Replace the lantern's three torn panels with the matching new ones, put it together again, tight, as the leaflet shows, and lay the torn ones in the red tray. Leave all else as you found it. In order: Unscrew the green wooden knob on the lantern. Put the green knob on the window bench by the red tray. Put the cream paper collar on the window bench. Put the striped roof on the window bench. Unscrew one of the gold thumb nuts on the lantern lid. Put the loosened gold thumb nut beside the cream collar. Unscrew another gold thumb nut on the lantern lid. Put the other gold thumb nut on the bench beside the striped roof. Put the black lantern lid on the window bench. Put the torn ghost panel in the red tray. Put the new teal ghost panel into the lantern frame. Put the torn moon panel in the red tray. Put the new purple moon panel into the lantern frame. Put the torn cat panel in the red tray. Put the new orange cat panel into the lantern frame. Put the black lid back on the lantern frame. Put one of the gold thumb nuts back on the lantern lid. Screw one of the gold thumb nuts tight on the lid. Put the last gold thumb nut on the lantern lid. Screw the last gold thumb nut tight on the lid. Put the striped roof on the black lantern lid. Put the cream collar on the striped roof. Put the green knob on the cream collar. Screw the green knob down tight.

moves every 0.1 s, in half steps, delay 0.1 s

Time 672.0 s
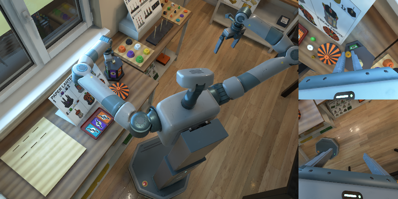C560 R646754497500600500591500542128e711705446 L454831508500600500478500597024e431746427

L498498499500638500500e502504501
L498498499500640500500
L498498499500640500500
L498498499500640500500
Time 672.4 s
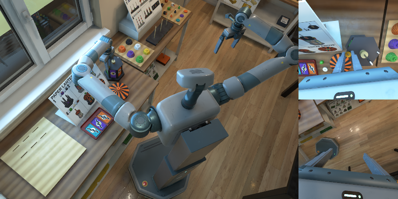C560 R646754497500600500591500542128e711705446 L454831507500600500552500586024e431747427

L498498499500640500500
L498500499500638500500
L498500499500638500500
L498500499500640500500e503500503
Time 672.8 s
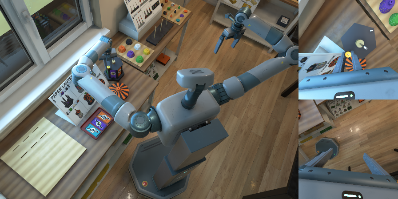C560 R646754497500600500591500542128e711705446 L454831507500600499597500525024e431748427

L500500497500640500500
L500500497500640500500
L500498497500640500500
L500498497500640500500
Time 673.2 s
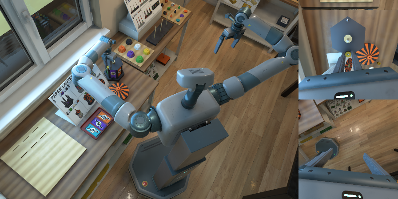C560 R646754497500600500591500542128e711705446 L454831507500600500587500450024e430748427

L500498497500640500500
L500500497500640500500
L500500497500640500500
L500500497500640500500
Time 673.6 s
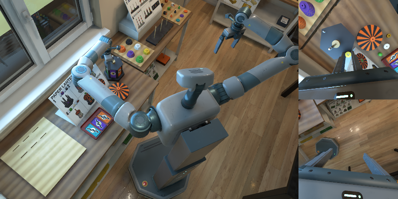C560 R646754497500600500591500542128e711705446 L454831507499600500526500404024e430749426

L500500497500640500500
L500500497500640500500
L500500497500638500500e505498507
L500500497500638500500
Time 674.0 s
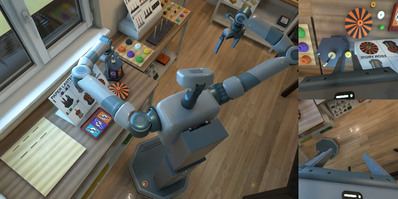C560 R646754497500600500591500542128e711705446 L454832507499600500451500413024e430749426

L500500497500640500500
L500500497500640500500
L500500497500640500500
L500500497500616500500
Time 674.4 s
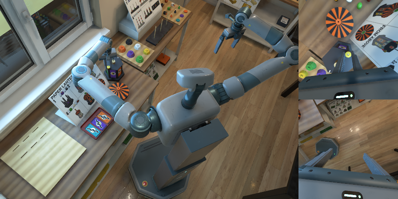C560 R646754497500600500591500542128e711705446 L454832508500600500404500472024e430749427

L500500497500576500500
hold
hold
hold
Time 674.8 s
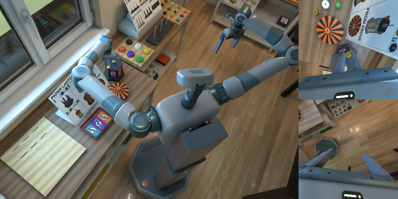C560 R646754497500600500591500542128e711705446 L454832508500600501401500514024e430750426

hold
L500500497500500500514
L500500497500500500511
hold
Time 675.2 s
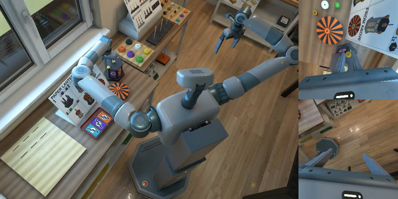C560 R646754497500600500591500542128e711705446 L454832508500600500401500515036e430750426

hold
L498496496500492500500
L498496496500456500500
L498498496500414500500
L500498497500382500500
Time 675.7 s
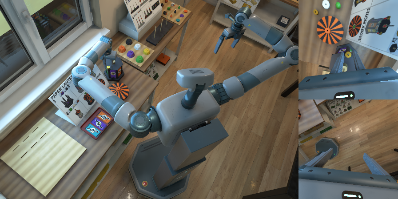C560 R646754497500600500591500542128e711705446 L454832507500600500400500509035e430750426

L500498497500368500500e505498507
L500498497500364500500
L498496499500362500500
L500496497501360498500
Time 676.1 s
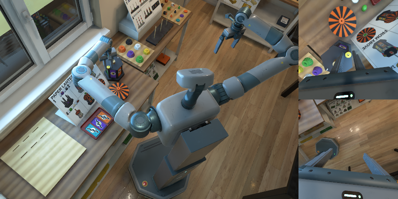C560 R646754497500600500591500542128e711705446 L454832507499600500417499444035e431749427

L500496497501360498500
L500498497501360498500
L500498497500360500500e503496503
L500498497500360500500
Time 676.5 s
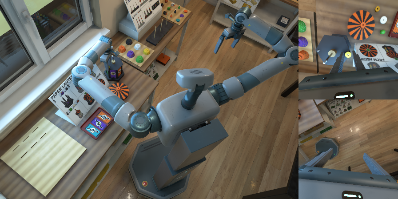C560 R646754497500600500591500542128e711705446 L454831507500600500480500402035e430749426

L500498497500360500500
L500498497500360500500
L500500497500360500500
L500500497500360500500e503494503
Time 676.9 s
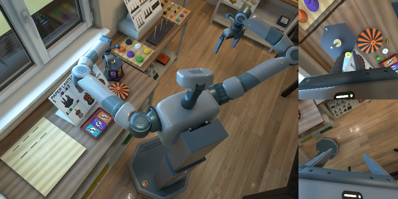C560 R646754497500600500591500542128e711705446 L454831507500600500555500417035e430749427

L500500497500362500500
L500498497500362500500
L500498497500360500500
L498498499500360500500
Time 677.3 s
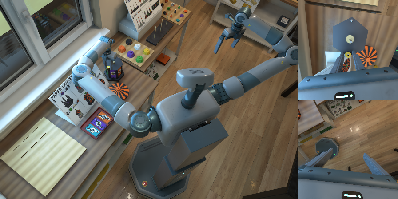C560 R646754497500600500591500542128e711705446 L454832507500600499598500479035e431748427

L498498499500360500500
L500498497500360500500
L500498497500360500500
L500498497500360500500e503492505
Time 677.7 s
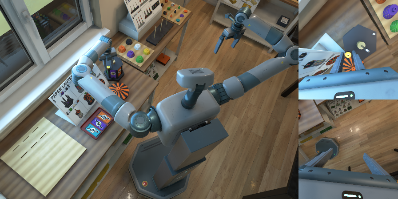C560 R646754497500600500591500542128e711705446 L454832508501600500584500554035e431747427

L500498497500362500500
L500498497499362502500
L498498496499360502500
L500498497500360500500
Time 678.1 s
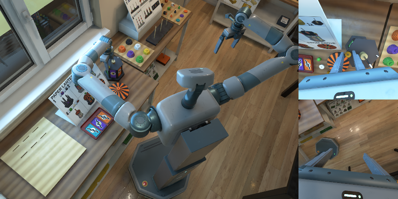C560 R646754497500600500591500542128e711705446 L454832508501600500523500597035e431746427

L497498497500368500500
L498498496500404500500
L498498496500446500500
L500498497
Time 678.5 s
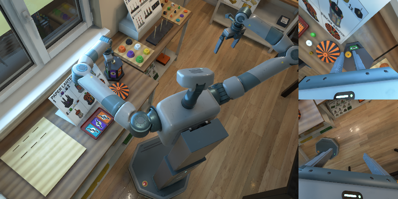C560 R646754497500600500591500542128e711705446 L454832508501600500453500588035e431746427

hold
L498498499500498500500
L500498497500500500465
hold
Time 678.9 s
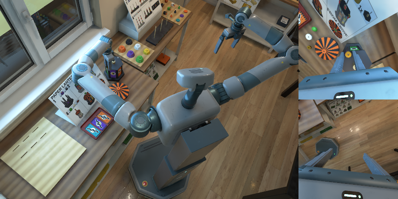C560 R646754497500600500591500542128e711705446 L454832508500600500444500583035e431746427

hold
hold
L500498497500506500500
L500498497500542500500
L500498497500584500500
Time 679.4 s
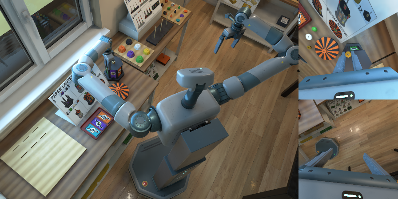C560 R646754497500600500591500542128e711705446 L454832508500600500445500583023e431746427

L500498497500618500500
L500498497500632500500e500504503
L500498497500638500500
L498500496500638500500
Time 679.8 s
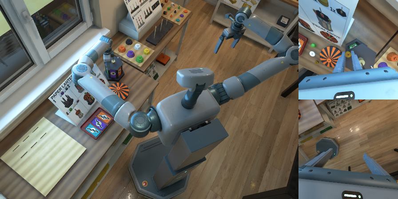C560 R646754497500600500591500542128e711705446 L454832508500600500496500600023e431746427

L498500496500640500500
L500500497500640500500
L498498499500640500500
L498498499500640500500
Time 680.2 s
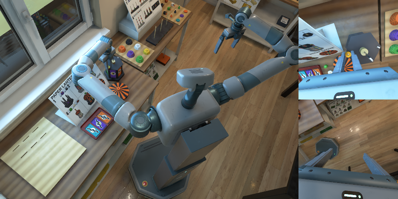C560 R646754497500600500591500542128e711705446 L454832507500600500567500574023e431747427

L498500499500640500500e503500503
L498500499500640500500
L500500497500640500500
L500500497500640500500
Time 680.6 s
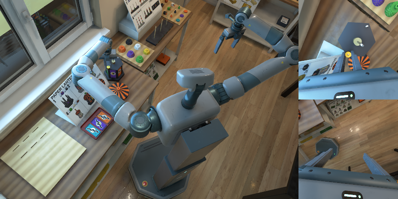C560 R646754497500600500591500542128e711705446 L454832507500600500600500506023e431747427

L500500497500640500500
L500500497500640500500
L500500497500638500500
L503500497500638500500
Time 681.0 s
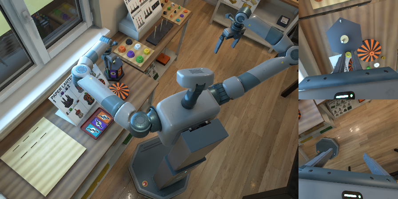C560 R646754497500600500591500542128e711705446 L454832507500600500575500434023e430748426

L501500498500640500500
L501500498500640500500
L501500498500640500500
L501500498500640500500e505502507
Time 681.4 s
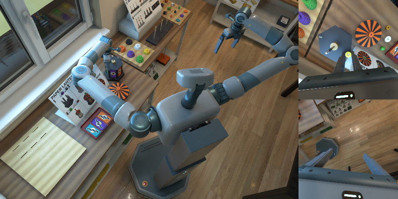C560 R646754497500600500591500542128e711705446 L454832507499600500508500400023e430749426

L501500498500640500500
L503500497500640500500
L503500497500640500500
L503500497500640500500
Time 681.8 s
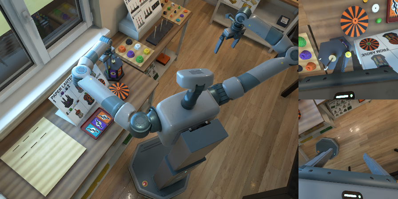C560 R646754497500600500591500542128e711705446 L454832507500600500436500424023e430749426

L503500497500640500500
L503500497500632500500e506498508
L501500496500596500500
L501500496500554500500
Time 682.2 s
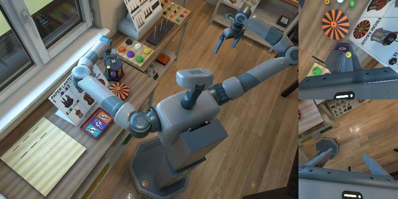C560 R646754497500600500591500542128e711705446 L454832508500600501400500490023e430750426

hold
hold
hold
hold
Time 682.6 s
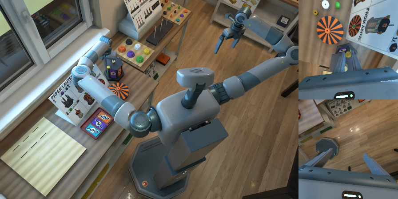C560 R646754497500600500591500542128e711705446 L454832508500600500401500514023e430749426

L501500496500500500514
L501500496500500500511
hold
hold
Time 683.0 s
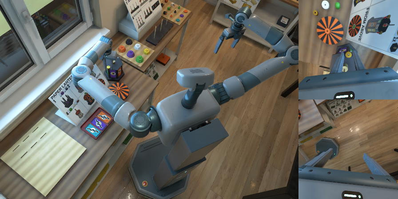C560 R646754497500600500591500542128e711705446 L454832507500600500401500514034e430749426

L498498499500476500500
L498498499500432500500
L500498497500394500500
L500498497500370500500
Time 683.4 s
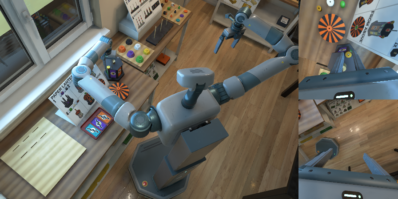C560 R646754497500600500591500542128e711705446 L454832507500600500400500495034e430749427

L498498496500362500500
L498498496500358500500
L498498496500356500500
L500498497500356500500
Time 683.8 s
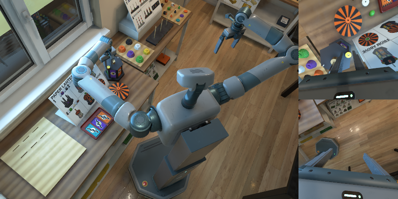C560 R646754497500600500591500542128e711705446 L454832507500600500432500427034e430749427

Re496496502 L500498497500356500500e503496505
L498498499500356500500
L498496499500358500500
L500496497500358500500
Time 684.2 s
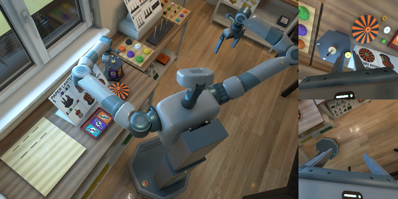C560 R646754497500600500591500542128e711705446 L454832507500600500505500400034e431749427

L500496497500358500500
L500498497502356501500
L500498497502356501500e502494501
L500498497502356501500
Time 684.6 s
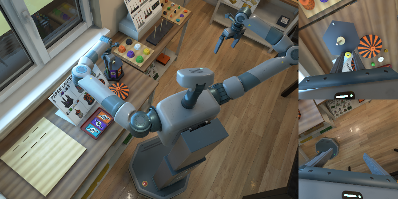C560 R646754497500600500591500542128e711705446 L454832507500600499575500434034e431749427

L498498496501356498500
L498498496500358500500
L497500497500358500500
L498500499500358500500
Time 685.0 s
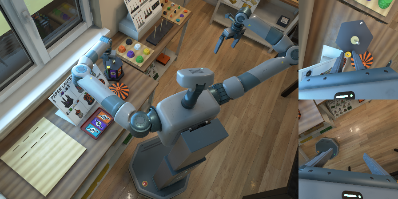C560 R646754497500600500591500542128e711705446 L454832507500600499600500507034e430748426

L500500497500356500500e503494505
L500498497500356500500
L500496497500356500500
L500496497500358500500
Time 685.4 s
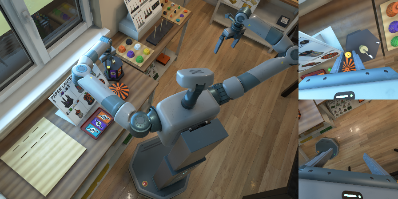C560 R646754497500600500591500542128e711705446 L454832507500600499564500577034e431747427

L498498496500358500500
L498498496500356500500
L498498496500380500500
L500498497500422500500
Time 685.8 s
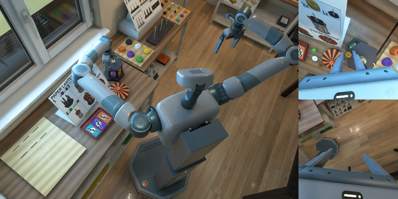C560 R646754497500600500591500542128e711705446 L454832507501600500491500600034e430746427

L500498497
hold
hold
hold
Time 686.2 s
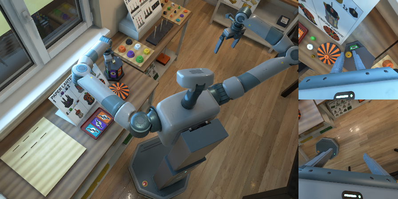C560 R646754497500600500591500542128e711705446 L454832507501600500467500594034e430746427

L500498497500500500466
hold
hold
hold
L500498497500524500500
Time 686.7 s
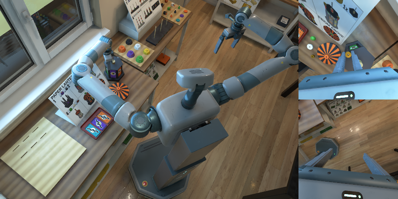C560 R646754497500600500591500542128e711705446 L454832507501600500467500594024e431746427

L500498497500566500500
L500500497500606500500e503504505
L500500497500630500500
L500500497500640500500
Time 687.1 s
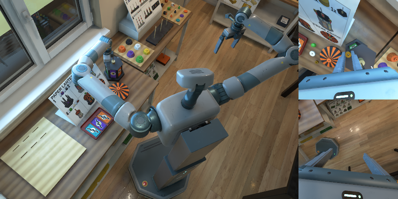C560 R646754497500600500591500542128e711705446 L454832507500600500494500600023e431747427

L500500497500642500500
L500500497500644500500
L500500497501644498500
L501500498501644498500e502504501
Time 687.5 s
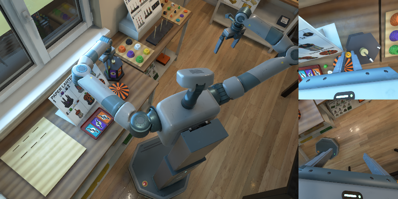C560 R646754497500600500591500542128e711705446 L454832507500600499566500575023e431747427

L501500498501644498500
L500500497501642498500
L500500497501642498500
L500500497500642500500
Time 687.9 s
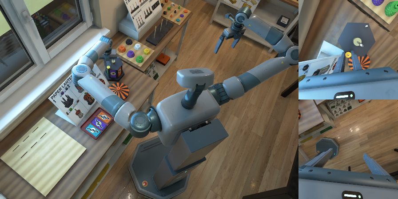C560 R646754497500600500591500542128e711705446 L454832507500600500600500505023e431748427

L500500497500644500500
L498500499500644500500
L498500499500644500500
L498502499500644500500
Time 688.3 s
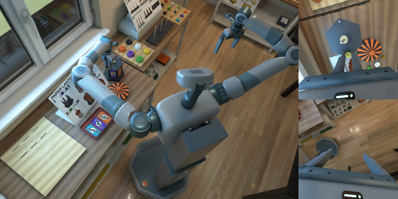C560 R646754497500600500591500542128e711705446 L454832507500600500573500432023e430749426

L498502499500644500500e505502507
L498502499500644500500
L498502499500642500500
L498502499500642500500
